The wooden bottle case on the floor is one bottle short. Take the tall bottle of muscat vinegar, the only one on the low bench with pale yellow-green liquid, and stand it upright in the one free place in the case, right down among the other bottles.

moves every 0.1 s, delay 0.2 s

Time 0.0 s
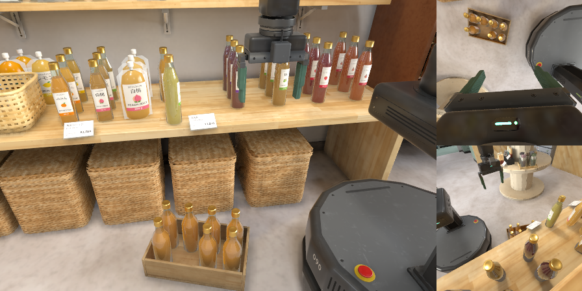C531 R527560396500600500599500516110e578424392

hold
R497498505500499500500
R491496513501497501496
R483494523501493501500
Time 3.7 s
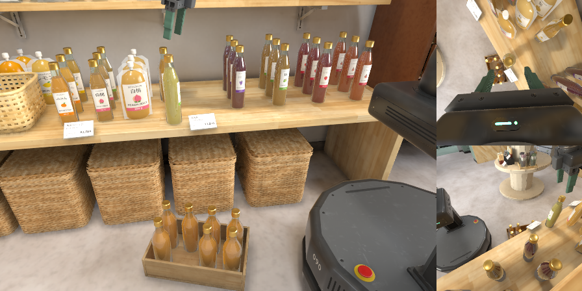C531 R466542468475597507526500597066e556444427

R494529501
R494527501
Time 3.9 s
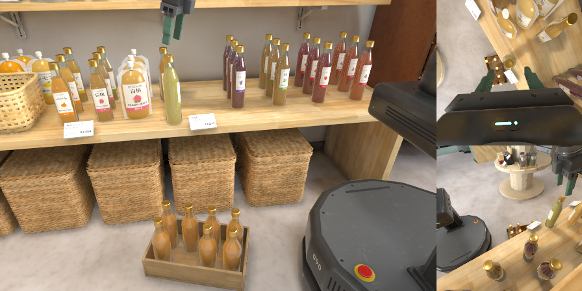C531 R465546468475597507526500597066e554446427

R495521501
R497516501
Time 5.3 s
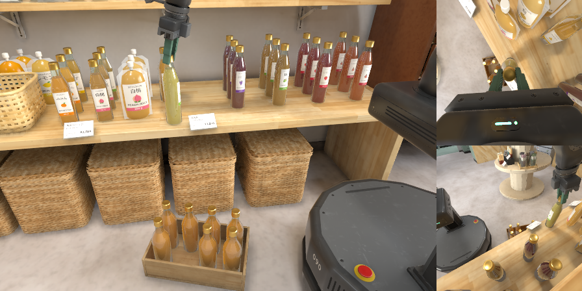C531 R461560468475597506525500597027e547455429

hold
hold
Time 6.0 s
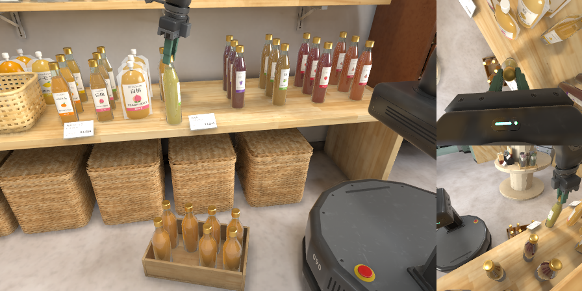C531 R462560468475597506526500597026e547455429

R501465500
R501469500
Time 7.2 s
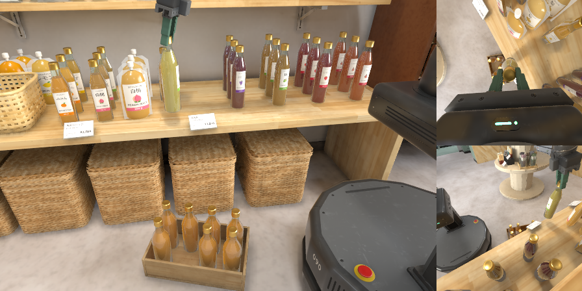C531 R463545458475597506523500597026e553446424

R508507449500493500500
R508512451500493500500
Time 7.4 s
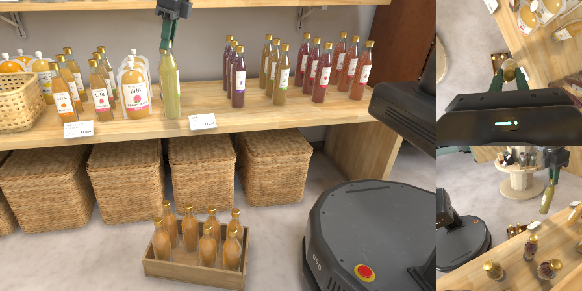C531 R465546448474597505519500598026e555443419

R509520454500492499500
R508526458500492499500
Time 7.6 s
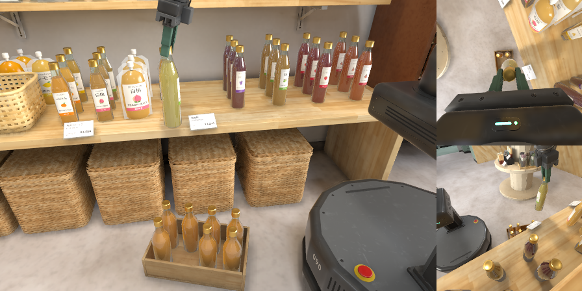C531 R466548437474596503514500599026e556441413

R507533463500493500500
R506538469500493500500
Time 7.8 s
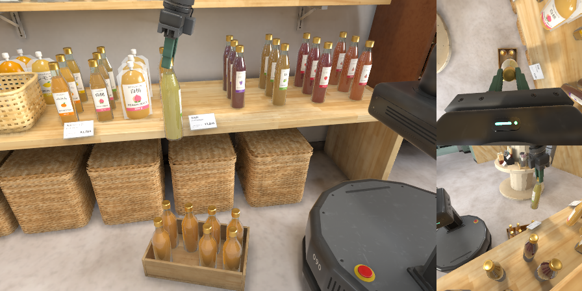C531 R468553427474597502507500600026e556441409

R505542476500493500500
R504545481500494499500
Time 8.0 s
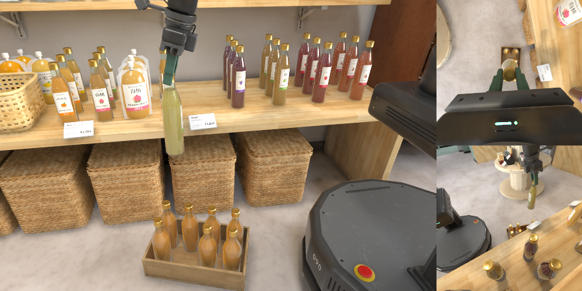C531 R469562419474596501502500600026e554443405

R503547486500495499500
R502548491500497500500
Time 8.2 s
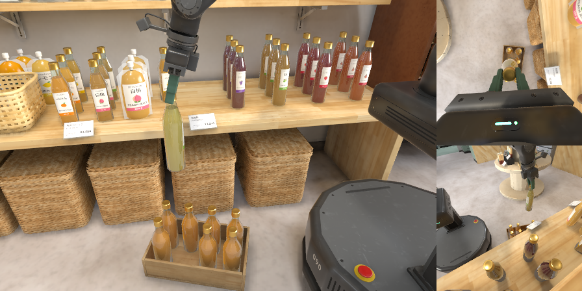C531 R470572414474596499497500600026e550447402

R502549495
R502548498
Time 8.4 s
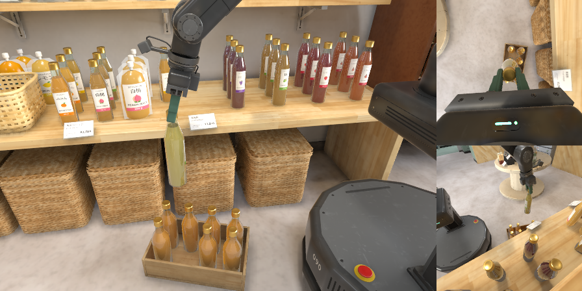C531 R470583412474597499494500600026e546454400

R501544500
R501538500
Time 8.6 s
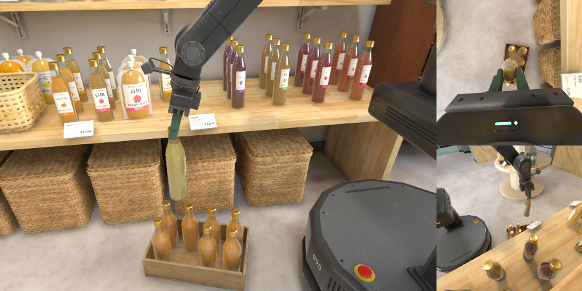C531 R471594411474596499493500600026e541461399

R501529500
R501519500
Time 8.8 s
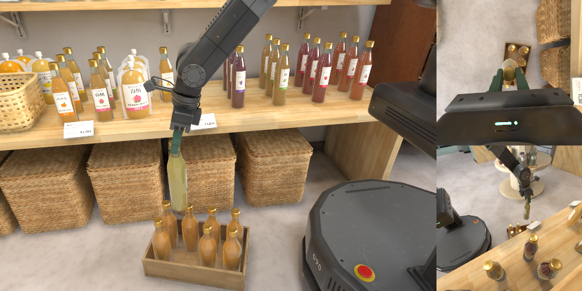C531 R470604411474597498493500600026e537468399

R501508500
hold
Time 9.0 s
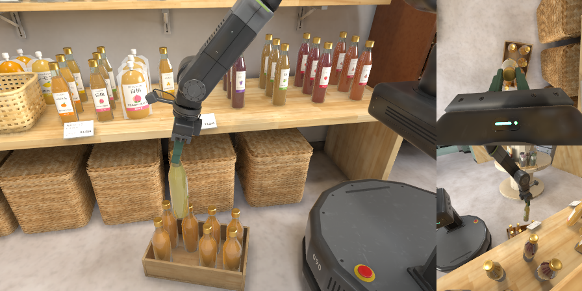C531 R470610410474597499493500600026e535474399

hold
hold
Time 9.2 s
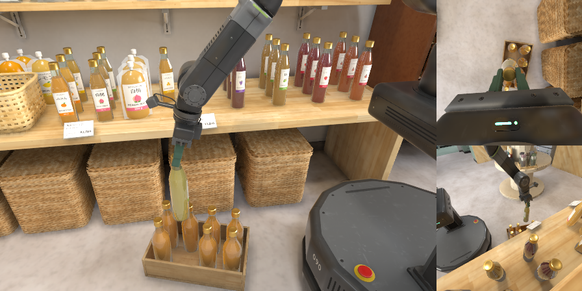C531 R471612410474597499493500600026e534476399

hold
R500497501
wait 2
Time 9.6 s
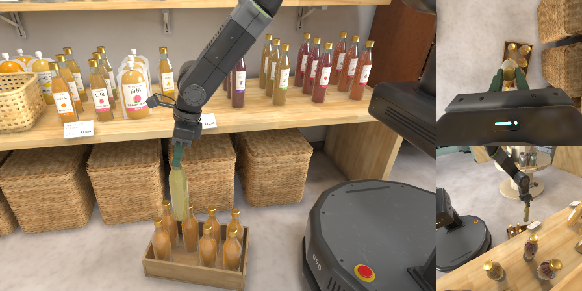C531 R471612410474597499493500600026e534476399

hold
R501508501
R501520501
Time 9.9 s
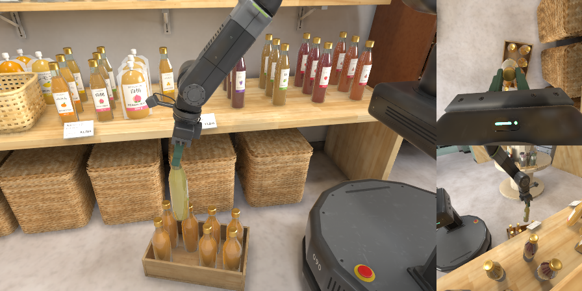C531 R471611411474597499493500600026e534476399

R502533500
R501540500
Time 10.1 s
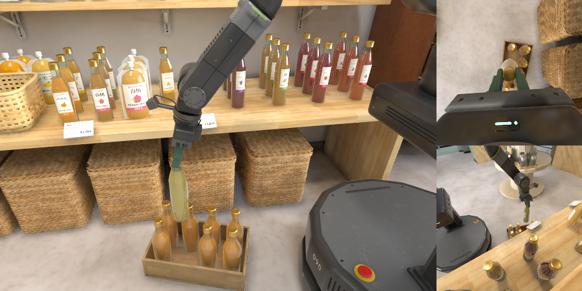C531 R471614411474597499493500600026e533477399

R502545500
R501545500
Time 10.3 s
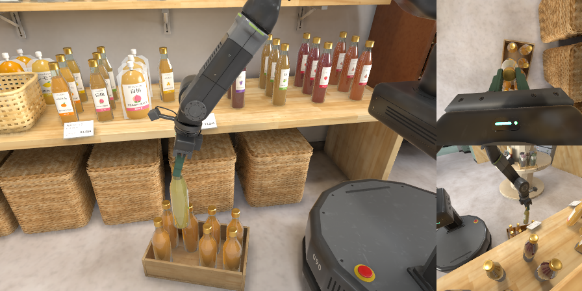C531 R471623411474597499493500600026e531483399

R501545500
R501545500
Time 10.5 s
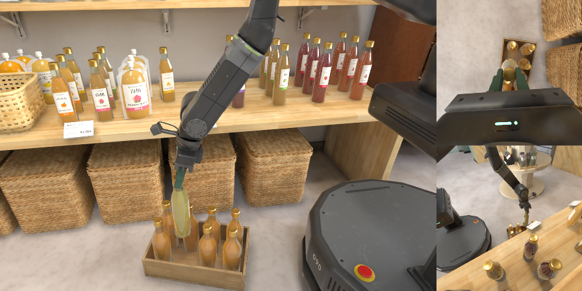C531 R471633411474597499493500600026e529492398

R501545500
R501544500
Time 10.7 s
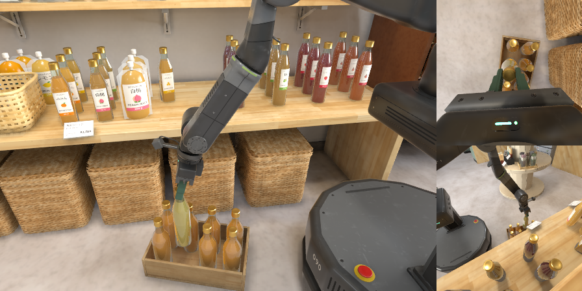C531 R471644411474597499493500600026e527502398

R501540500
R501535500
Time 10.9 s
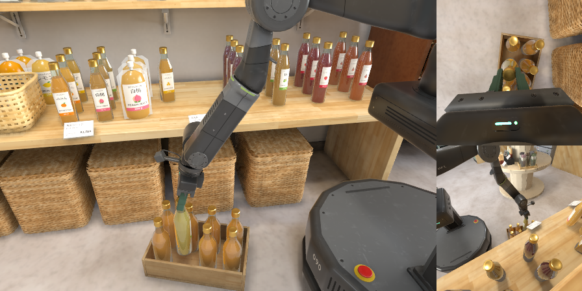C531 R471654411474597499493500600026e526512398

R500525500
R501516500
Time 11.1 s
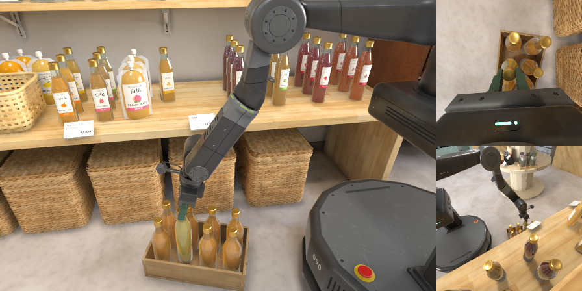C531 R471663411474597499493500600026e526522398

R500510500
R501509500
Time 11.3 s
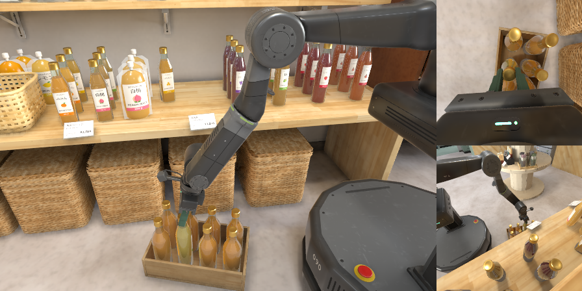C531 R471668411474597499493500600026e527529398

R500504500
hold
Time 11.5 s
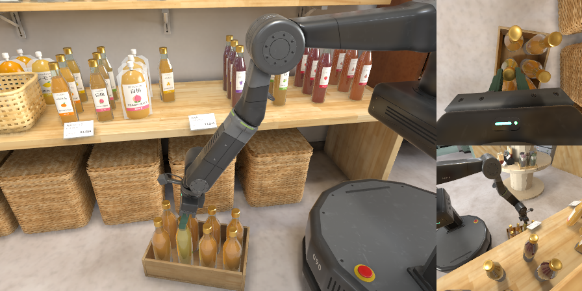C531 R471671411474597499493500600026e527532398

hold
R501502500500499500530
hold
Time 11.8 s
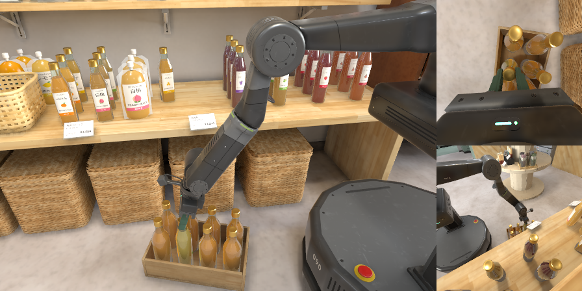C531 R471672411474597498493500600026e528533398

hold
hold
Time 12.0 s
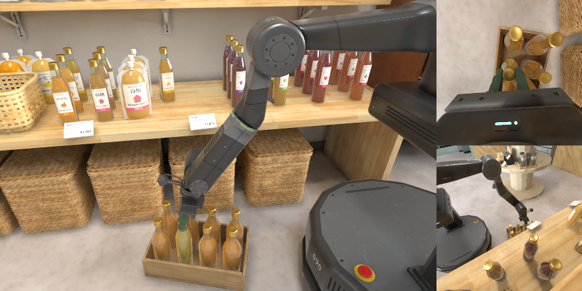C531 R471672411474597498493500600026e528533398

hold
hold
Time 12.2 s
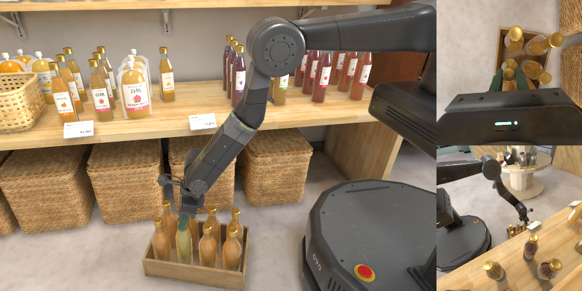C531 R471672411474597498493500600035e528533398

hold
hold
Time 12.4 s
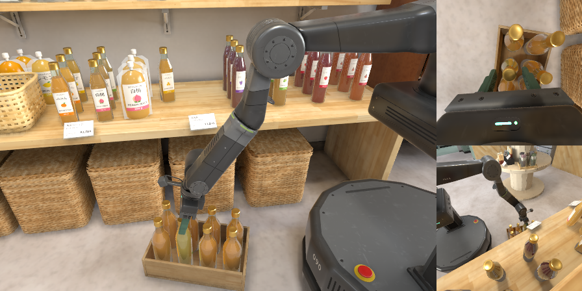C531 R471672411474597498493500600056e528534398

R500493501
R500484501
R500471500500500500535
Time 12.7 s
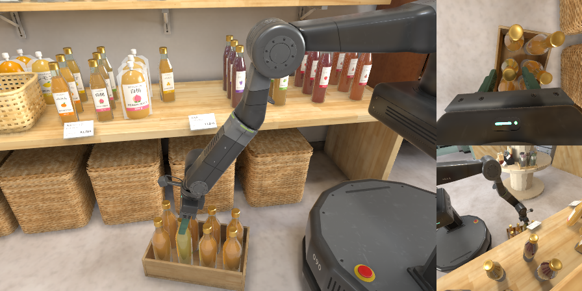C531 R471672411474597498493500600056e528534398

R501460500
R500453500500500500540
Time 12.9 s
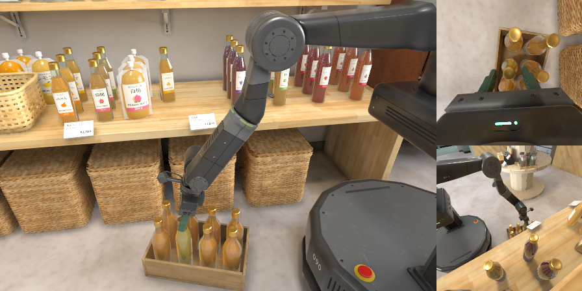C531 R471668411474597498493500600056e527530399

R501453500500500500539
R501460500
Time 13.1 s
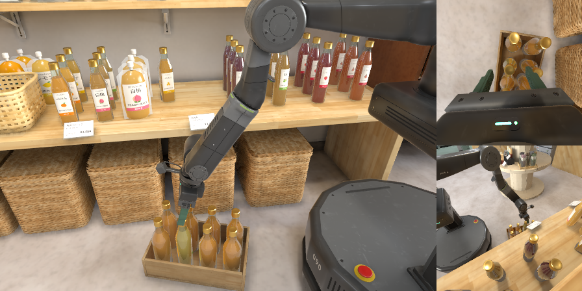C531 R471658411474597498492500600082e526522398

R500471500
R500483500
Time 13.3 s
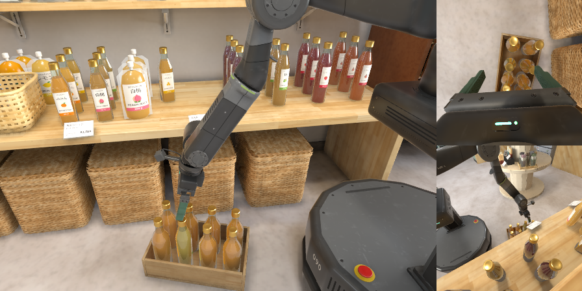C531 R471648411474596498493500600110e526511398

R500492500
hold
